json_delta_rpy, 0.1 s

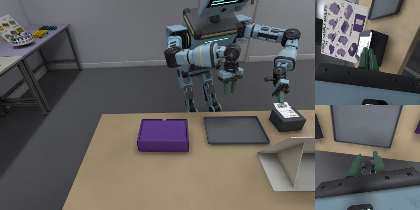R 611 -174 194, 11 1 -99, -1 -100 -1, 30. L 675 129 88, 77 -54 -34, -36 8 -93, 3. Base. Camera 1342 -753 782, -78 20 -60, 30 95 -6

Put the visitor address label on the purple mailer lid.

{"left": {"grip": 0.00}}
